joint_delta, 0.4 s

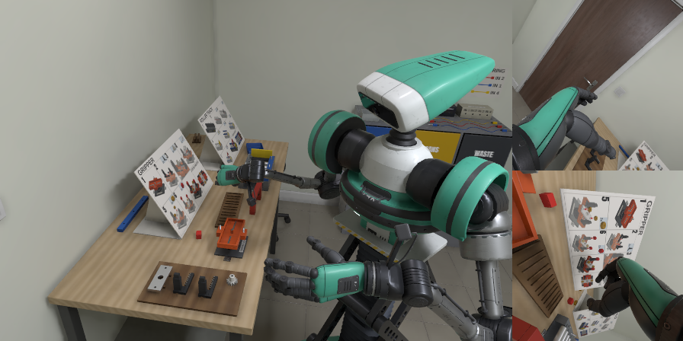R joints -30 15 34 140 -24 -88 -6, 198 -559 994, -46 -66 -60, 82 -57 -1, 21, tips 15 21 125, 15 72 125, 7 44 74, -10 40 66, -22 39 59. L joints 16 31 -3 129 69 -50 68, 460 77 1226, 9 -99 -10, -100 -9 -2, 96, tips 15 12 123, 21 -106 124, 4 -106 125, -13 -107 122, -28 -104 102. Torso joints 333. Base. Camera 848 454 1686, -54 -70 -47, -80 60 3

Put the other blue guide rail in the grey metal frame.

R498499500503499499500499t500500500i500500500m500500500l500500500 L497501503502503500499500 B563476614
